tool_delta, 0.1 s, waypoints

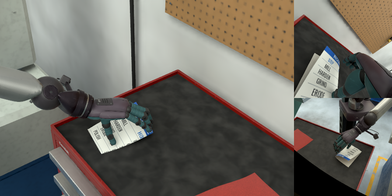R -36 685 763, 42 91 -4, 88 -39 25, 87, tips 14 -4 125, 21 99 126, 4 98 126, -12 94 122, -27 95 107. Camera 720, 1 60 80, 100 -1 0

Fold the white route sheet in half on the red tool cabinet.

R502494504494504494494t501506501i500497501m500499500r500500500l500499500
